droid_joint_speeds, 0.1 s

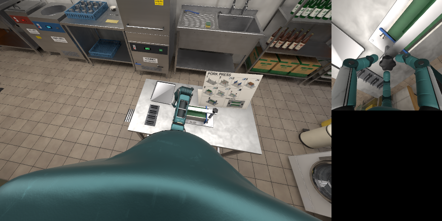R joints 4 20 90 10 -71 165, 559 -13 142, 0 1 -100, -98 -19 0, 48, tips 0 -32 153, 28 16 152, -28 16 153. Torso joints 838. Base. Camera 94 11 865, 47 8 -88, 17 -99 0

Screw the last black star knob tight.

[0.12, 0.06, -0.11, 0.52, -0.15, -0.80, 0.67, 0.000, 0.000, 0.000, 0.000, 0.000, 0.000, -0.003, 0.001, -0.010, 0.000, 0.000, 0.000, 0.00]
